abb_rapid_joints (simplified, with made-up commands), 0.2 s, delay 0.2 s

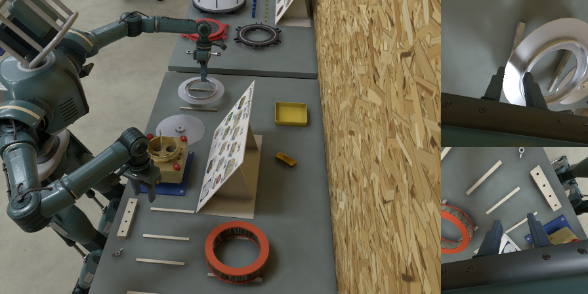R joints 90 64 -78 110 -85 101 -19, 420 -300 1021, 0 0 -100, -91 42 0, 42. L joints 76 66 -82 58 105 -85 -10, 483 505 890, 0 -29 -96, 0 -96 29, 32. Torso joints 386. Base. Camera 743 -1135 2019, -8 72 -68, 99 10 -1
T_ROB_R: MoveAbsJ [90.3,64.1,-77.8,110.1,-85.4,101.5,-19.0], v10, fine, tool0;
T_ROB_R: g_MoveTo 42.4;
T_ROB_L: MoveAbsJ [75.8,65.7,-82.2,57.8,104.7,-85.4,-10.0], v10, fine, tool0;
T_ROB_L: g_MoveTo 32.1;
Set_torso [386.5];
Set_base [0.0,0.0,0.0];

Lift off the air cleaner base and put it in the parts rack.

T_ROB_R: MoveAbsJ [90.3,64.2,-77.9,110.1,-85.4,101.4,-19.0], v10, fine, tool0;
T_ROB_L: MoveAbsJ [72.5,64.0,-81.9,54.5,105.3,-82.8,-12.6], v80, fine, tool0;
T_ROB_L: g_MoveTo 0.0;
Set_base [0.1,0.0,0.0];
